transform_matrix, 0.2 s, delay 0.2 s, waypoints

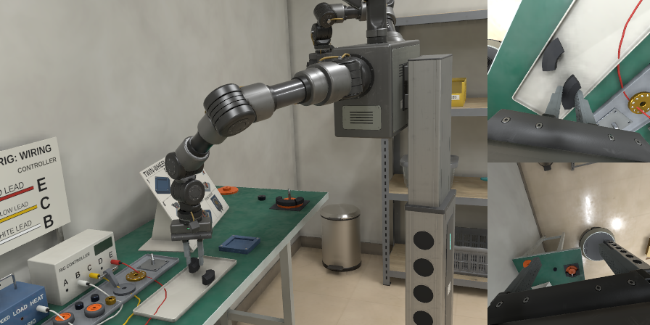R 424 -447 444, 0 0 -100, -99 -16 0, 110. L 403 577 43, 0 0 -100, 85 53 0, 24. Base. Camera -437 1592 631, 52 -82 -23, -85 -52 -8
right matrix: 0.163 -0.987 -0.001 0.424 -0.987 -0.163 0.002 -0.447 -0.002 0.001 -1.000 0.444; gripper: 0.110
left matrix: -0.525 0.851 0.003 0.403 0.851 0.525 0.002 0.577 0.000 0.003 -1.000 0.043; gripper: 0.024
base: 0.000 0.000 0.000

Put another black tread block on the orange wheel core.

right matrix: 0.176 -0.984 0.001 0.424 -0.984 -0.176 0.000 -0.448 0.000 -0.001 -1.000 0.444
left matrix: -0.531 0.848 0.000 0.402 0.848 0.531 -0.001 0.541 -0.001 0.000 -1.000 0.103; gripper: 0.000
